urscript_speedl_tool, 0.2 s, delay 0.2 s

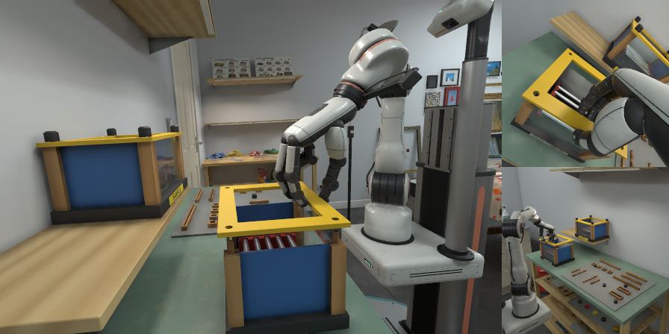R 115 149 476, -1 100 1, -99 -1 -10, 25, tips 21 44 176, 33 90 178, 9 90 178, -14 61 79, -31 60 72. Base. Camera 342, -1 18 98, 100 5 0

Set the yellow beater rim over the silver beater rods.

speedl(in_tool([0.000, -0.002, 0.020, 0.02, 0.03, 0.00]), a=5)
rq_move(236)
set_thumb([0.000, 0.000, 0.000])
set_index([0.000, 0.000, 0.000])
set_middle([0.000, 0.000, 0.000])
set_ring([0.000, 0.000, 0.000])
set_little([0.000, 0.000, 0.000])
set_base([0.000, 0.000, 0.00])
